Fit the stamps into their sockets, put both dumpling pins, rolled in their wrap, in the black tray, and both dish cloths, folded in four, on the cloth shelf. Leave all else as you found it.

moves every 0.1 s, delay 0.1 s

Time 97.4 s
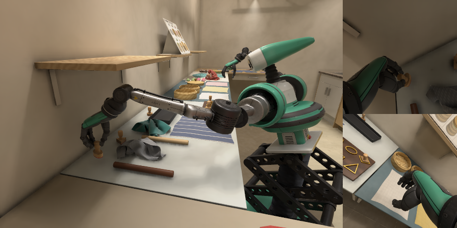C519 R615554634500600500402500520047t515516625i521578625m504578625r488578622l472580609e696555596 L434579403492600500599508491013t515466623i521437625m504438625r487443621l472440609e543553397

L538488502502503511500e553473469
L545487505502503513500e561477471
L545488515503504511500e555483479
L538489528503506507500t501488496
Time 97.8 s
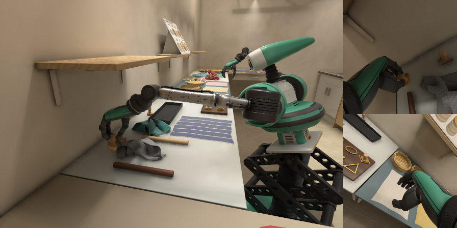C519 R615553634500600500402500520047t515516625i521578625m504578625r488578622l472580609e696555596 L451573405474597502596526488013t515466623i521437625m504438625r487443621l472440609e566540384

L529493540502507504500
L522494548501507502500
L520496550500507501500
L521497550501508500500
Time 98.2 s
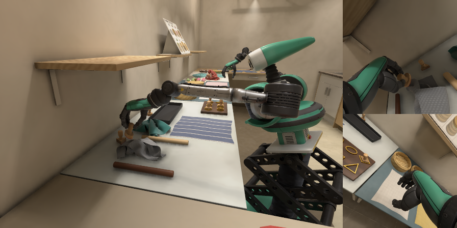C519 R615554634500600500402500520047t515516625i521578625m504578625r488578622l472580609e696555596 L462570423468595506592532479013t515466623i521438625m504438625r487443621l472440609e578536381

L521498551501508500500
L520499552501508501500
L520501553500509501500t501491497i499507498
L521502552501510500500t502489497i499508498
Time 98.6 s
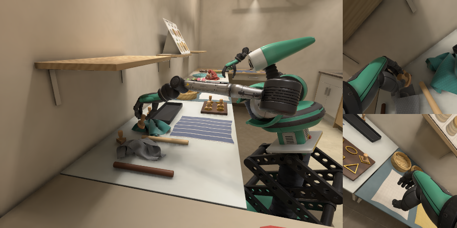C519 R615553634500600500402500520047t515516625i521578625m504578625r488578622l472580609e696555596 L471570446468594511589534469013t515466623i521438625m504438625r487443621l472440609e577533382

L522500549501510500500t502488496
L522497548501511501500
L522497548501513501500t500493498i500506498m500503499
L521500550501514500500e475512506
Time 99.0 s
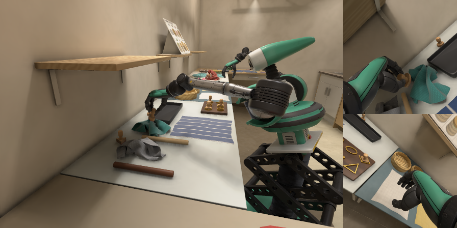C519 R615553634500600500402499520047t515516625i521578625m504578625r488578622l472580609e696555596 L481569468469594516582535455014t516466624i521437625m504438625r487443621l472440609e571534383

L521502551501514500500e471515508
L521503550501514501500
L522501549501514501500
L522499549501514501500
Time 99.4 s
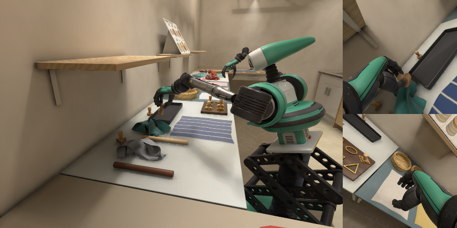C519 R615553634500600500402500520047t515516625i521578625m504578625r488578622l472580609e696555596 L490570490473593523571536439014t516467624i522438625m504438625r487443621l472440609e559540387

L523498548500514500500
L525499546500512499500
L529498544499510499500
L533497543498509499500
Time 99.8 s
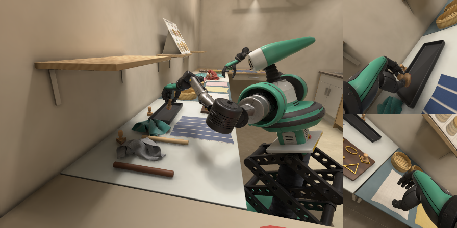C519 R615553634500600500402500520047t515516625i521578625m504578625r488578622l472580609e696555596 L501570511478594527558535427014t516467624i522438625m504438625r487443621l472440609e543552397

L535496542497508498500e466542557
L536496541496506498500e472529562
L539496539495504498500t501490497i499507498m501504498e478518564
L543498537494503497500t501489497e485509563
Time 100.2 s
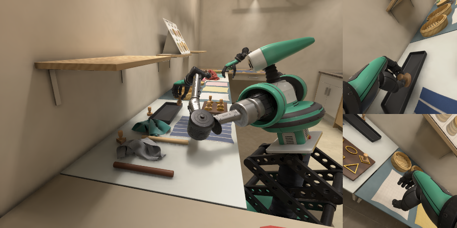C519 R615554634500600500402500520047t515516625i521578625m504578625r488578622l472580609e696555596 L516568529484596524551529419014t516467624i522438625m504438625r487443621l472440609e528570420

L544499535494502496500i499508498m501505498e490502562
L542498535494502496500t501488497
L541498536494502497500m500505498
L543496537494502497500
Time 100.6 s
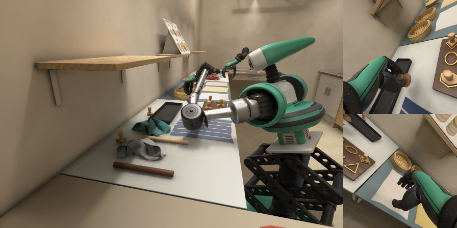C519 R615554634500600500402500520047t515516625i521578625m504578625r488578622l472580609e696555596 L535568545490598515550518415014t516467624i521438625m504439625r487443621l472440609e523572448

L544495536494502497500t500492498i499506498m500504499
L544495534494502496500t500495499i499505499m500503499
L542496533494502496500t500497499i499503499m500502499e515477545
L540498532494502497500t500497499e516473538
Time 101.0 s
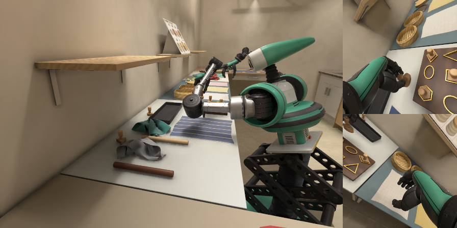C519 R615553634500600500402500520047t515516625i521578625m504578625r488578622l472580609e696555596 L554566560496600506548507413014t516468624i521438625m504439625r487443621l472440609e527568474

L532505527495502497500t500497499i500502499m500501500e516485530
L523516519497502498500
L512524510499501499500t500493498i500503499
L503528504m501502499
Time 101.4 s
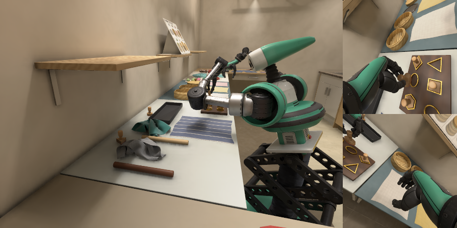C519 R615553634499600500402499520047t515516625i521578625m504578625r488578622l472580609e696555596 L566571571499600498546499411015t515468624i521438625m504438625r487443621l472440609e533561487

L499524501t500495498
L499516500
L500508499t500494499
Lt501492498i500504499m500503499
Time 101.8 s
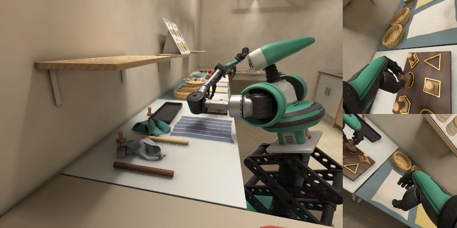C519 R615553634500600500402499520047t515516625i521578625m504578625r488578622l472580609e696555596 L566580571499600499546499411015t515468624i521438625m504438625r487443621l472440609e533567486

Lt501490497i500505498
hold
Lt500492498
hold
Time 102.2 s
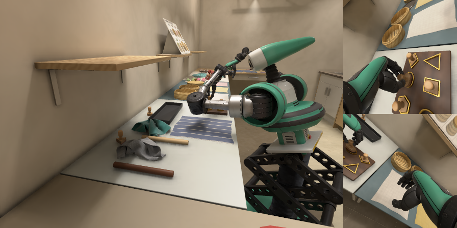C519 R615553634499600500402499520047t515516625i521578625m504578625r488578622l472580609e696555596 L566580571499600499546499411014t516467624i521438625m504438625r487443621l472440609e533567486

L501499501t500491498i499506499m500504499
L502500501m500504498
L503500502501501501500t501491497
L502500502501502501500t501492497i499505498
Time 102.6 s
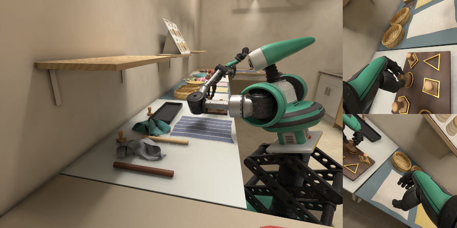C519 R615554634499600500402499520047t515516625i521578625m504578625r488578622l472580609e696555596 L567580572499600499546499411014t515467624i521438625m504438625r487443621l472440609e533567486

L502500501t501494498i500504499
L501500500500501501500m501503499
Lt500493498
Lt500492498i499505498
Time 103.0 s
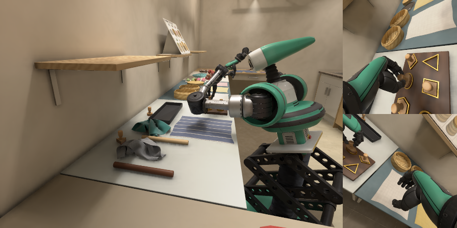C519 R615554634500600500402499520047t515516625i521578625m504578625r488578622l472580609e696555596 L567580572497600499544501410015t516467624i521438625m504438625r487443621l472440609e533567487

hold
hold
hold
L500499500501500500500
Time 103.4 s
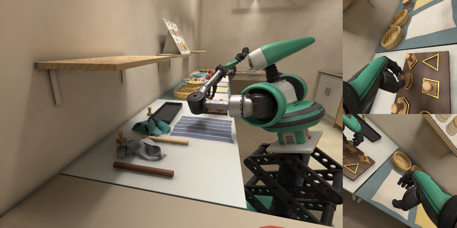C519 R615553634499600500402499520047t515516625i521578625m504578625r488578622l472580609e696555596 L567580572497600500544501410015t516468624i521438625m504438625r487443621l472440609e533567487

L500499500501501500500t500490498m500504499
L500499500501502499500i500505499
L500499499501503499500t500490497
L500499499501502500500t500491497m500504498
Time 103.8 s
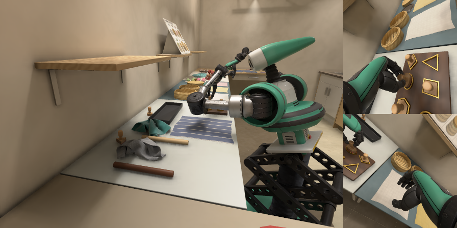C519 R615553634499600500402499520047t515516625i521578625m504578625r488578622l472580609e696555596 L567580572498600501542502409014t516467624i521438625m504438625r487443621l472440609e533568486

L500500500501501500500t500494498i500505499
Lt500496499i500504499m500503498
L500501499i500503499
L500503499m500502499
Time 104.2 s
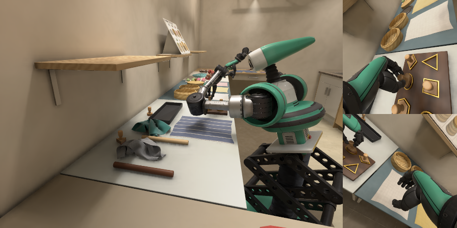C519 R615554634499600500402499520047t515516625i521578625m504578625r488578622l472580609e696555596 L567580572498600502540503409015t515468624i521438625m504439625r487443621l472440609e532568485

L500504499
L500504500t500494498
L500505500t500493498i499504499m501503499l500501500
L500505500t500492498
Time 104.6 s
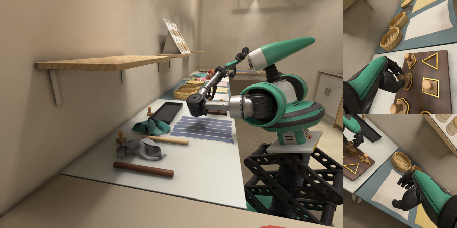C519 R615553634499600500402499520047t515516625i521578625m504578625r488578622l472580609e696555596 L567582572498600502540503409015t515468624i521438625m504438624r487443621l472440609e532569485

L500504500
L500503499t500491498i500505499m500504499
hold
hold
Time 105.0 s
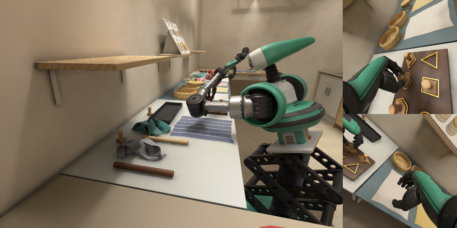C519 R615553634499600500402499520047t515516625i521578625m504578625r488578622l472580609e696555596 L567584572498600502540503409014t515467624i521438625m504438625r487443621l472441609e532570484

hold
Lt500495499i500504499m500503499
L501501500t500498500i500501500m500501500
Lt500501500i500499500m500499500r500499500l500499500
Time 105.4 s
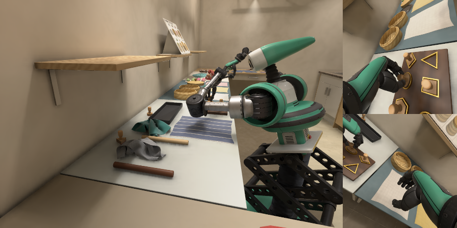C519 R615554634499600500402499520047t515516625i521578625m504578625r488578622l472580609e696555596 L567584572498600502540503409015t515467624i521438625m504438625r487443621l472441609e532570484

Lt500501500i500498500m500498500r500498500l500498500
Lt500502500i500497500m500498500r500497500l500497500
Lt500502500i500497500m500497500r500497500l500497500
Lt500506500i500494500m500494500r500492500l500492500
Lt500511500i500490500m500489500r500487500l498484500
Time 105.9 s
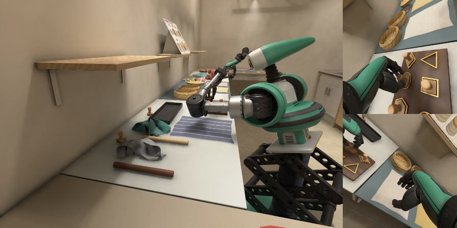C519 R615554634500600500402499520047t515516625i521578625m504578625r488578622l472580609e696555596 L567584572498600502540503409020t515470625i521435626m504435625r487440621l472439609e532570484

Lt500511500i500490500l499485500
Lr500489500l501490500
hold
Lm500499500
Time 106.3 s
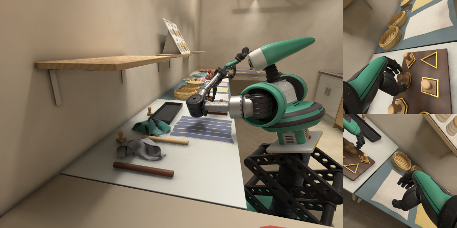C519 R615553634499600500402499520047t515516625i521578625m504578625r488578622l472580609e696555596 L567584572498600502540503409041t515481625i521424626m504425625r487427621l471423609e532570484

hold
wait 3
L500496499
L500491499
L500483500
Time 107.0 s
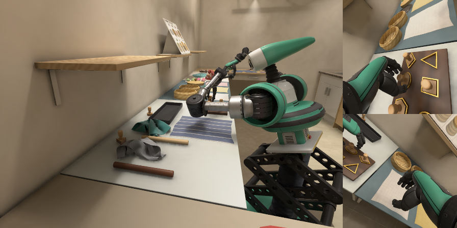C519 R615554634500600500402499520047t515516625i521578625m504578625r488578622l472580609e696555596 L567584572498600502540503409044t515482625i521424626m504424625r487423621l473422609e532570484

L500477500e500485504
L497473498500499500500
L493473494501498501500
L482480483502495501500
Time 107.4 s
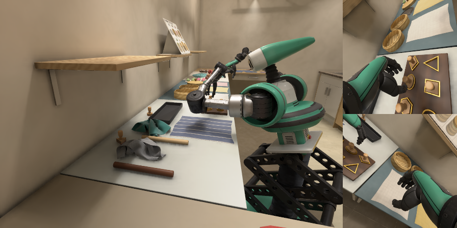C519 R615554634500600500402500520047t515516625i521578625m504578625r488578622l472580609e696555596 L567575572498600502541503409044t515482625i521424626m504424625r487423621l473422609e532565486

L471489473503492502500
L463496467503491503500
L460499465503490503500
L459501464503489502500e486504456
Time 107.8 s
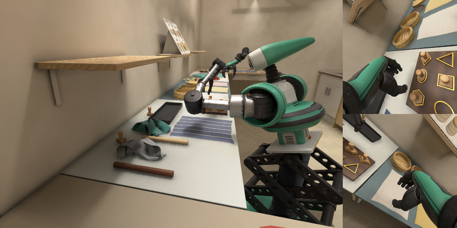C519 R615553634499600500402499520047t515516625i521578625m504578625r488578622l472580609e696555596 L555569562494600506550508414044t515482625i521424626m504424625r487423621l473422609e527564476

L458502464503489503500e489503453
L457502462503489503500e492504451
L457501460503489503500e495504449
L456499460503489503500e499502448
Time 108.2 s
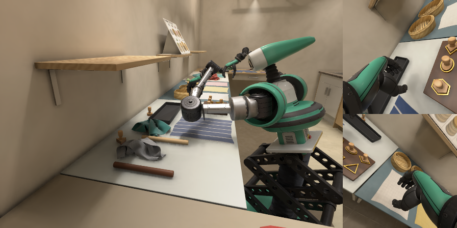C519 R615553634499600500402499520047t515516625i521578625m504578625r488578622l472580609e696555596 L537569546489599510563515424044t515482625i521424626m504424625r487423621l473422609e522566455

L456497460503490503500
L458496460503489503500
L460497460502489502500
L462498460502488502500
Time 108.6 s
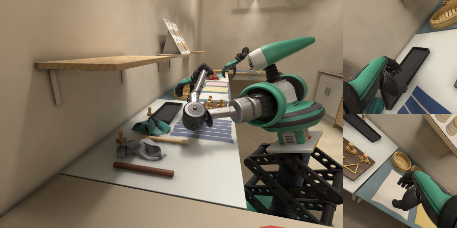C519 R615553634499600500402499520047t515516625i521578625m504578625r488578622l472580609e696555596 L518569528483598513574521436044t515482625i521424626m504424625r487423621l473422609e524567432

L465500461502488502500
L468501463502487502500
L470502463501487502500
L472504462500487502500
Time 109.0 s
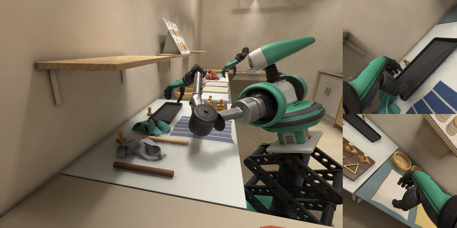C519 R615553634499600500402499520047t515516625i521578625m504578625r488578622l472580609e696555596 L502569511478597513583525451044t515482625i521424626m504424625r487423621l473422609e530563414

L473505460500486502500
L472504459500486502500
L471503458500486501500
L472504457500486501500e520487479
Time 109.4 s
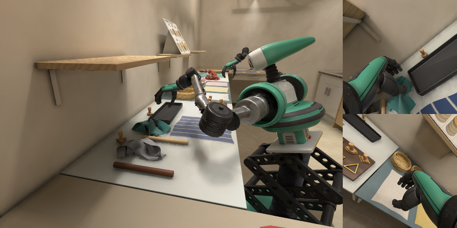C519 R615553634499600500402499520047t515516625i521578625m504578625r488578622l472580609e696555596 L489570493473596508591528469044t515482625i521424626m504424625r487423621l473422609e539557401

L473505456500486501500
L472504456500486501500
L470504458500485501500
L470504459500486500500
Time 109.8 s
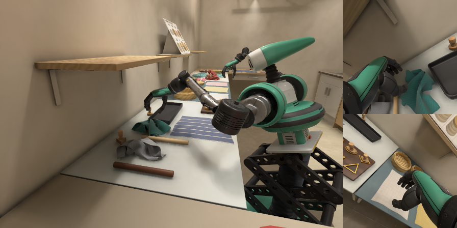C519 R615553634499600500402499520047t515516625i521578625m504578625r488578622l472580609e696555596 L477573474471596503595529489044t515482625i521424626m504424625r487423621l473422609e548551393

L471505461500487499500
L471506468501488497500
L471506474501489495500
L471507481501489493500
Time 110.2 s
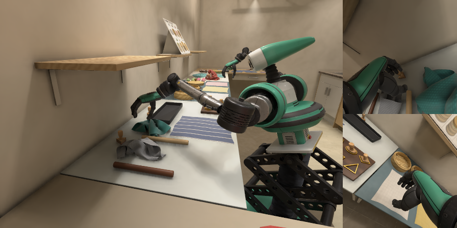C519 R615553634499600500402499520047t515516625i521578625m504578625r488578622l472580609e696555596 L464575457473596498596527508044t515482625i521424626m504424625r487423621l473422609e550550391

L472508485502490491500
L473509486502491490500
L474510486502491490500
L476509489502492491500
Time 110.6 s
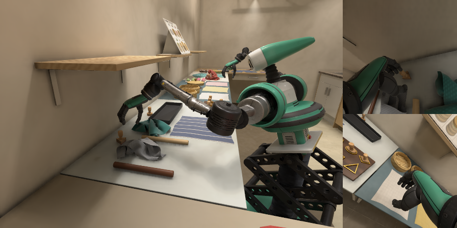C519 R615554634499600500402499520047t515516625i521578625m504578625r488578622l472580609e696555596 L452579450487599498596513523044t515482625i521424626m504424625r487423621l473422609e542555398

L480507491501493493500
L486505493500495495500
L492503495500497497500
L497501497
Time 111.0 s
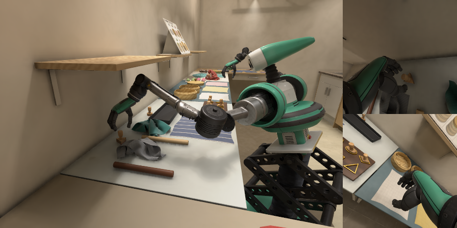C519 R615554634500600500402500520047t515516625i521578625m504578625r488578622l472580609e696555596 L444582445500600500594500533044t515482625i521424626m504424625r487423621l473422609e534561407

hold
hold
hold
L500501500
L499503500
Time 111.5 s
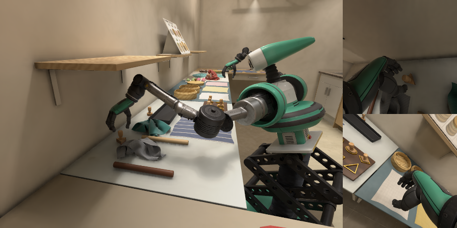C519 R615553634499600500402499520047t515516625i521578625m504578625r488578622l472580609e696555596 L443583445501600499594500535044t515482625i521424626m504424625r487423621l473422609e534562408

L499507500
L500510500
L499510500
L498509500
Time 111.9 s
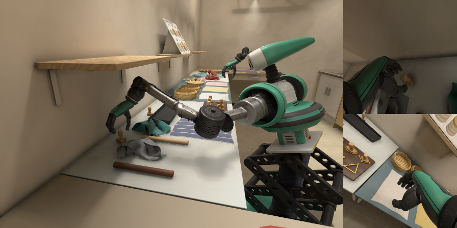C519 R615553634500600500402499520047t515516625i521578625m504578625r488578622l472580609e696555596 L443586445501600499594500535044t515482625i521424626m504424625r487423621l473422609e534562407

L499507500
L499503499
L499501499
L500500500
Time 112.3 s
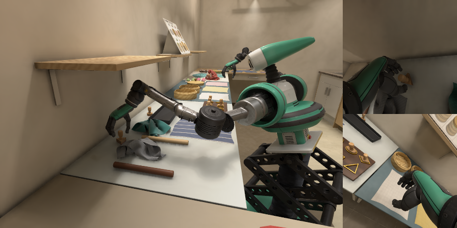C519 R615553634500600500402500520047t515516625i521578625m504578625r488578622l472580609e696555596 L442589445500600499594500535044t515482625i521424626m504424625r487423621l473422609e534562407

hold
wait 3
Lt500493500i500506500m500506500r500505500l500505500
Lt500488500i500512500m500511500r500511500l500511500
Lt500487500i500513500m500512500r500512500l500511500
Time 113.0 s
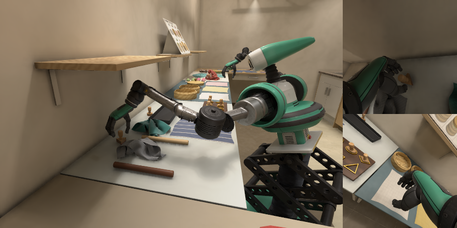C519 R615553634499600500402499520047t515516625i521578625m504578625r488578622l472580609e696555596 L442589445500600499594500534042t515481625i521425626m504425625r487424621l473423609e534562407

Lt500496499i500503499m500501499r500507500
Lt502484495i499509497m501504498r500506500l500506500
Lt500497500i500503500m500504500r500503500
Lt501490498i500507499m500504500r500505500l500504500
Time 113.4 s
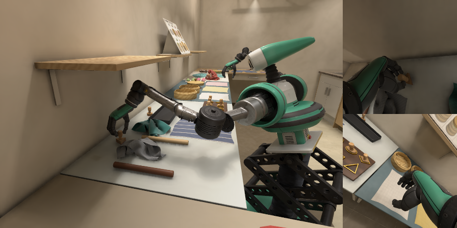C519 R615553634499600500402499520047t515516625i521578625m504578625r488578622l472580609e696555596 L442589445500600499594500535020t515469624i521435625m504433624r487435621l472434609e534562407

Lt501482493i500511497m500507498
Lt502477490i499512496
Lt501485493i499507497
Lt499492497i499504499m501511496r500502500l500503500
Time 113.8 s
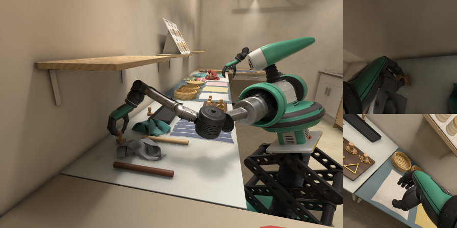C519 R615553634499600500402499520047t515516625i521578625m504578625r488578622l472580609e696555596 L442589445500600499594500535005t517459621i521445623m503434625r487440621l472438609e534562407

Lt499506503i500498501m500500501r500497500l500498500
Lt500512505i501495502m500493503r500496500l500496500
Lt500518504i501488502m500486503r500490500l500492500
Lt500521502i500483501m500484501r500487500l500489500
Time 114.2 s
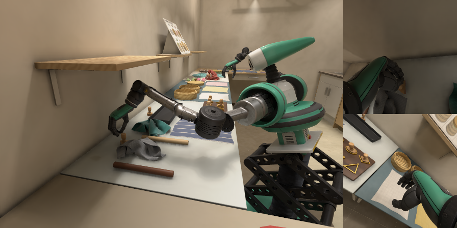C519 R615553634500600500402499520047t515516625i521578625m504578625r488578622l472580609e696555596 L442589445500600499594500534003t515459622i521443624m504440624r487439621l472437609e534562407

Lt499517501i500485500m500487500r500489500l500488500
Lm500494500r500492500l500490500
Lt500505500i500496500m500498500r500496500
Lt500502500
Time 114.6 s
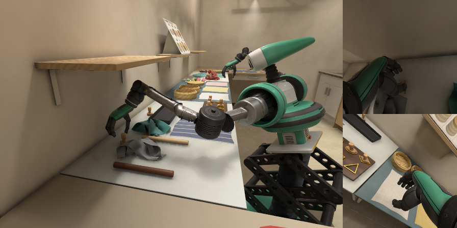C519 R615553634500600500402499520047t515516625i521578625m504578625r488578622l472580609e696555596 L442589445500600499594500534041t515480624i521425625m504424625r487426621l472423610e534562407

hold
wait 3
L501499499
L502499499
L504500498
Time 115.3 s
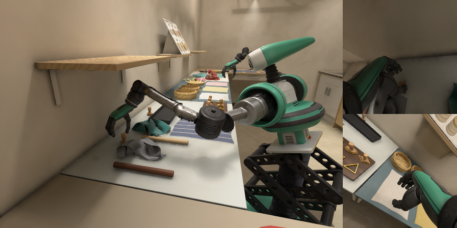C519 R615553634500600500402500520047t515516625i521578625m504578625r488578622l472580609e696555596 L442589444500600499594500535043t515482624i521424625m504424625r487424621l472421609e534562407

L506500497500499501500
L507500495500498500500
L508499493500497500500
L507499491500495500500
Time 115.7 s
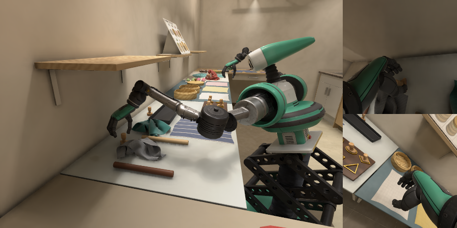C519 R615553634499600500402499520047t515516625i521578625m504578625r488578622l472580609e696555596 L444589443500600499593500536043t515482624i521424625m504424625r487424621l472421609e536561404

L505500490501494500500
L504500490501494499500
L504500492500496499500
L503500496500497500500
